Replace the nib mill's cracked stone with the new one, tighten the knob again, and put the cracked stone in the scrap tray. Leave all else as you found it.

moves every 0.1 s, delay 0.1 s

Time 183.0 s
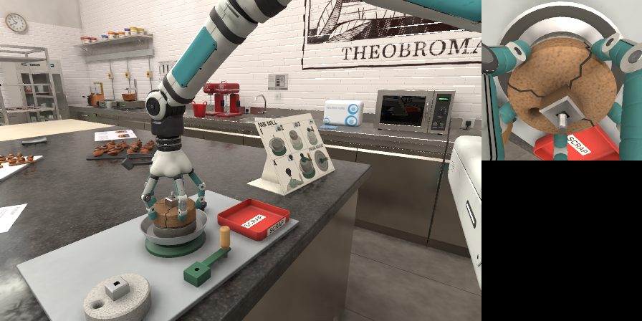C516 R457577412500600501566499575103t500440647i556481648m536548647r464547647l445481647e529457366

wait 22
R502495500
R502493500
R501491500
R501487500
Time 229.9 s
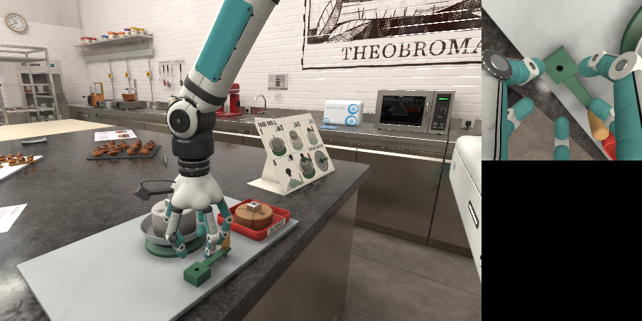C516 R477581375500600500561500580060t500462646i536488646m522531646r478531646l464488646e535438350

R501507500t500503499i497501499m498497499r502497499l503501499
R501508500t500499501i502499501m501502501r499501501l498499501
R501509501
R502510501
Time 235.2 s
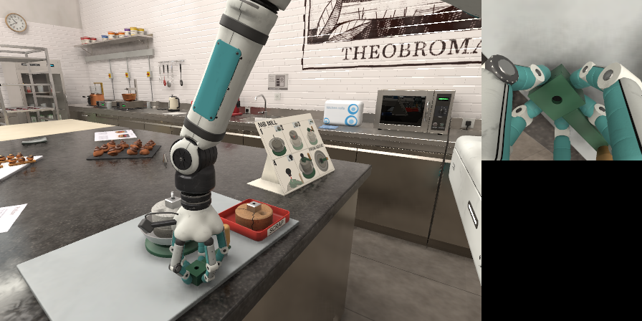C516 R477597376500600499561501580034t500468646i525493646m513517645r488518646l475493646e528448354

R501487500501500499500
R501485500
R500483500
R500481500500501500500
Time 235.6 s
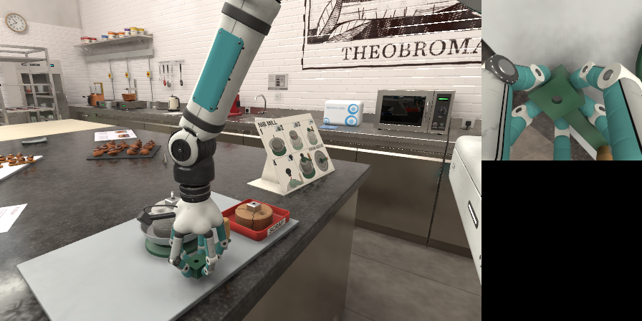C516 R477592376500600500561500580034t500468646i525493646m513517646r488518645l476493646e530444353

R501479500
R501477501i463507476m482472478r518473477
R501476503
R499475504
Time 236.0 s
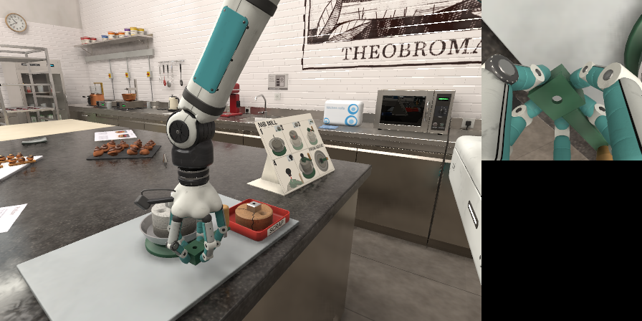C516 R477583376500600500561500579034t500468646i525493646m513517646r488518645l476493646e534438351

R498475506500501499500
R498476507
R498478508501501500500
R497481509
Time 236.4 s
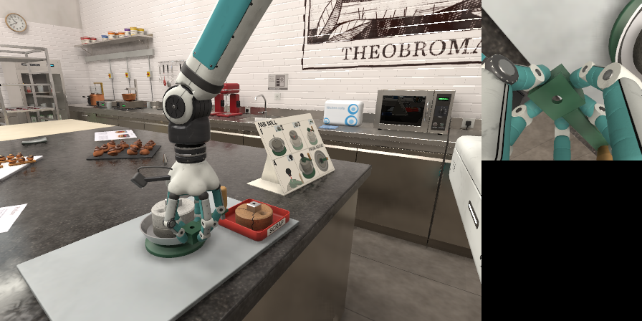C516 R476573378501600500562500578034t500468646i525492646m513517646r488518645l476493646e538434350

R496484510
R494485511
R493486514500501500500
R493487517
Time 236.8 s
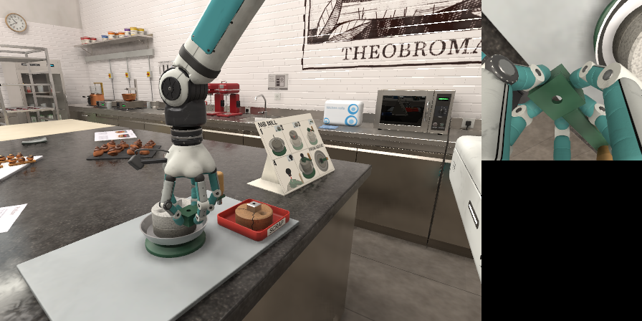C516 R473566383500600500563500578034t500468646i525492646m513517646r488518645l476493646e540433351

R493488519t500528485i463507475m482473479r517473478
R491489520
R490491520501501499500
R491493521
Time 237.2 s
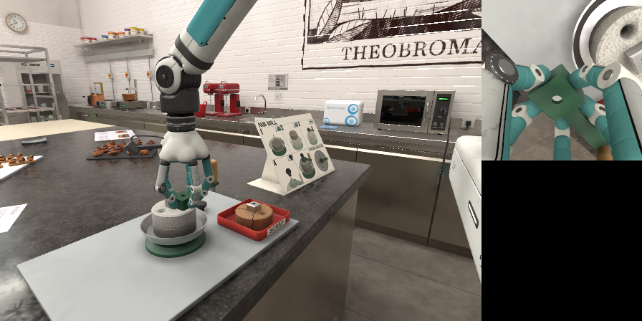C516 R468562392501600500563500577034t500468646i525492646m513517646r488518646l476493646e539436354

R492495521m483473479l539507473
R492496520
R492498519500501501500
R492499519
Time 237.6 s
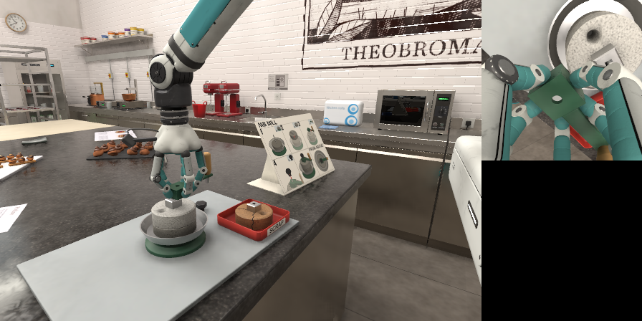C516 R464560401501600500564499577034t500468646i525492646m513517646r488518645l476493646e536441359

R493499518
R493498516501500500500
R494499514
R495499513501501500500
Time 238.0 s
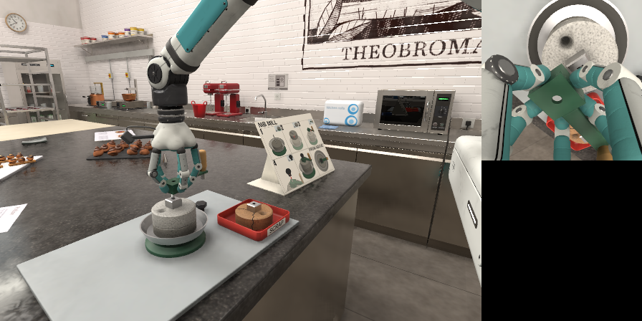C516 R460561408501600500564499576034t500468646i525492646m513517646r488518645l476493646e534445362

R497500511
R497499509
R498499506m483474480r516473478
R499499504
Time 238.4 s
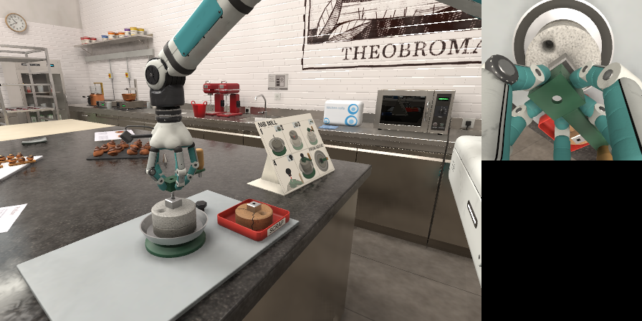C516 R458561413501600501565499576034t500468646i525492646m513517646r488518645l476493646e533449364

R501499502
hold
hold
hold
R503500500500500500500
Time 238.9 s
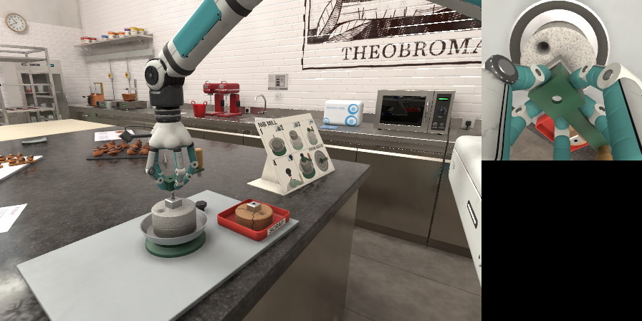C516 R458561413501600501565499576034t500468646i525492646m513517646r488518645l476493646e533449364

R503502501499500500500
R503504501499501501500
R502505501499501501500i463506475m484474481r516474479
R502505500
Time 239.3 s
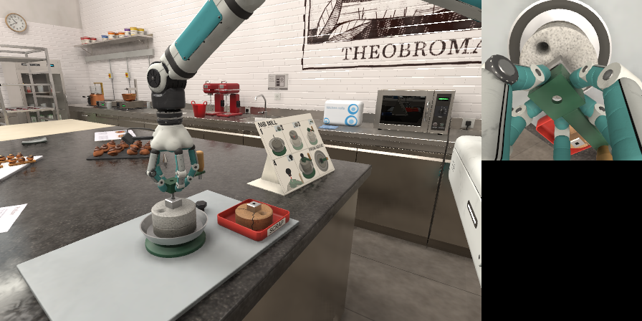C516 R458564414500600499566501575034t500468646i525492646m513517646r488518646l476493646e533450365

R502505500499500501500
R501504500
R502503501
R501503500
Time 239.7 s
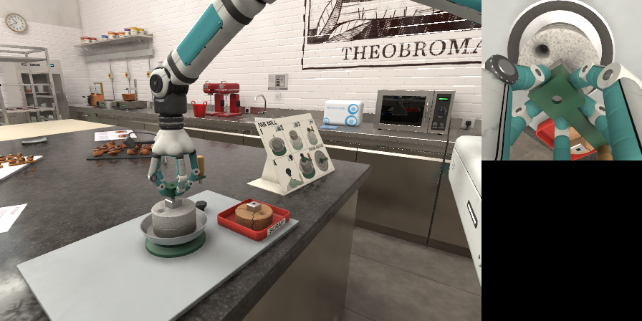C516 R458566414499600498566502575034t500468646i525492646m513517646r488518646l476493646e532451366

R501503500
hold
R502499500
hold
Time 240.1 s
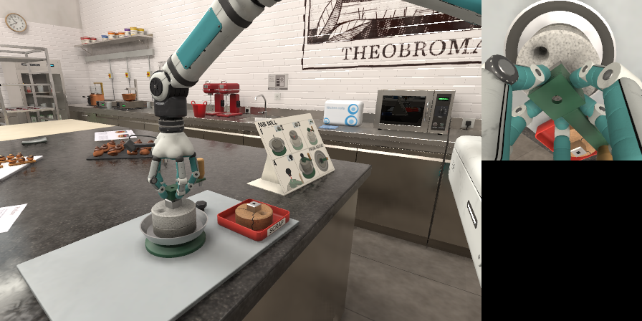C516 R458568414499600498566502575034t500468646i525492646m513517646r488518646l476493646e532452366

hold
Rt500528484m485475482r515474480l539506473
R501499500
R501500500
R502500499
R502500500
